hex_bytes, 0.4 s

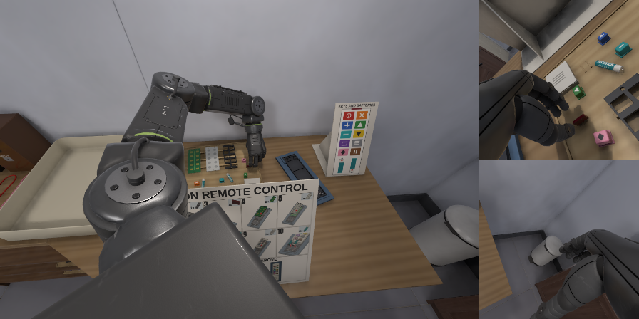R 457 221 68, 0 100 0, 80 0 60, 81, tips 13 -10 103, 18 89 104, 3 89 105, -11 90 102, -24 88 86. L 44 555 466, 0 100 0, -15 0 99, 17, tips 13 -24 105, 20 -54 105, 5 -54 105, -8 -34 55, -18 -33 50. Base. Head 53 49. Camera 600, 0 76 65, 100 0 0

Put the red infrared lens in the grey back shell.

80080080080080080000080080080080080080080080080080080080080080080082A8028DF8017E4864C84800800800800800800800800800800800800800800800800800800800800
